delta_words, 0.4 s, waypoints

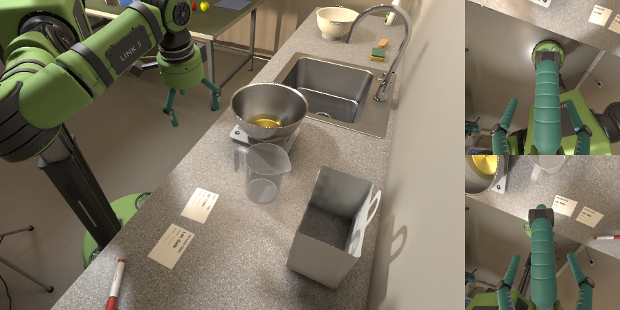R -91 378 519, 7 99 16, 45 11 -89, 102. L -187 224 806, 0 100 0, 31 0 -95, 102. Camera 673, 0 71 70, 100 0 0

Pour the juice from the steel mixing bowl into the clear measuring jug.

R right 54 down 60 away 58 tipaway 6 ccw 18 tipright 7 open 1 L right 0 tipaway 0
